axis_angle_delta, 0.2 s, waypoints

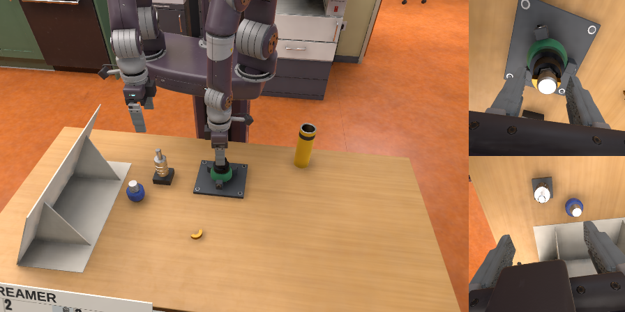R 327 -69 283, 0 0 -100, 97 26 0, 94. L 262 136 124, 0 0 -100, 95 31 0, 53. Base. Camera 978 395 893, -67 -20 -71, -29 96 1

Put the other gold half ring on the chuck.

right position: 0.0 0.0 0.0
left position: 0.1 0.0 1.8; rotation: -0.01 0.04 1.00 1.0
